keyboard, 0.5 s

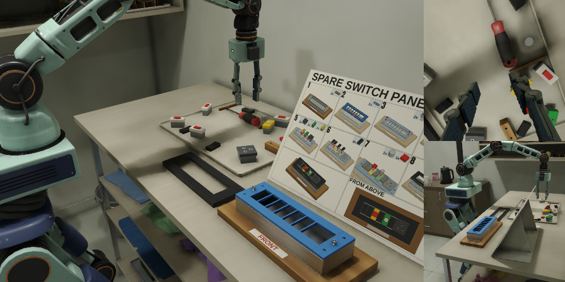R 89 423 1188, -1 100 0, 91 1 42, 52. Base. Camera 545, -2 44 90, 100 6 0

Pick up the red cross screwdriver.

> d14 f37 w33 q4
